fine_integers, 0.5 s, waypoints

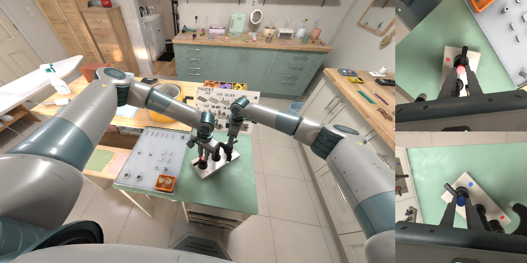R 662 -85 120, 0 0 -100, -98 19 0, 24. L 535 53 121, 0 0 -100, 47 88 0, 24. Base. Head 10 48. Camera 135 14 778, 66 12 -75, 17 -98 0
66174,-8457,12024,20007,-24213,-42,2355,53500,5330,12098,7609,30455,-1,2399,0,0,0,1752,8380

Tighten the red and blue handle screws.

66213,-8555,11916,19891,-24295,-51,3854,53339,5172,12106,7692,30441,-4,3899,-8,6,0,1746,8379
